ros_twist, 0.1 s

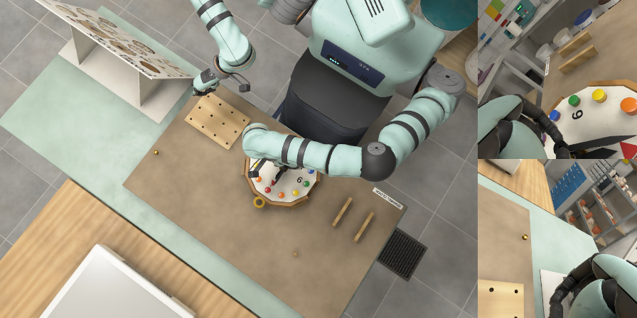R 403 -299 144, 0 0 -100, 76 -65 0, 0, tips 12 34 90, 16 41 91, 5 38 53. L 432 8 79, 0 0 -100, 46 -89 0, 4, tips 14 -27 90, 15 -48 93, 6 -37 52. Base. Camera 753 43 1289, -21 -13 -97, -57 82 1

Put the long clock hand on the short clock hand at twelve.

right_twist: {linear: {x: 0.000, y: 0.000, z: 0.000}, angular: {x: 0.00, y: 0.00, z: 0.00}}
right_gripper: {position: 0.000}
right_thumb: {thumb_x: 0.000, thumb_y: 0.000, thumb_z: 0.000}
right_index: {index_x: 0.000, index_y: 0.000, index_z: 0.000}
right_middle: {middle_x: 0.000, middle_y: 0.000, middle_z: 0.000}
left_twist: {linear: {x: 0.005, y: -0.006, z: -0.001}, angular: {x: 0.00, y: 0.00, z: 0.13}}
left_gripper: {position: 0.000}
left_thumb: {thumb_x: 0.000, thumb_y: 0.000, thumb_z: 0.000}
left_index: {index_x: 0.000, index_y: 0.000, index_z: 0.000}
left_middle: {middle_x: 0.000, middle_y: 0.000, middle_z: 0.000}
cmd_vel: {linear: {x: 0.000, y: 0.000}, angular: {z: 0.00}}
